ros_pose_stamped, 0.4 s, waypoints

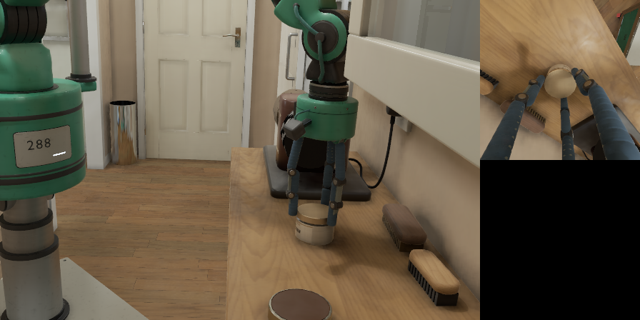R 880 161 56, 0 0 -100, -71 -70 0, 67. Camera 1340 -518 397, -66 69 -30, 71 70 4
pose: {position: {x: 0.8798, y: 0.1615, z: 0.0562}, orientation: {x: 0.923, y: -0.385, z: -0.002, w: 0.001}}
gripper: {position: 0.0668}

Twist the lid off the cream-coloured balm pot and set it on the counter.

pose: {position: {x: 0.8780, y: 0.1611, z: 0.0474}, orientation: {x: 0.914, y: -0.405, z: -0.004, w: 0.002}}
gripper: {position: 0.0570}
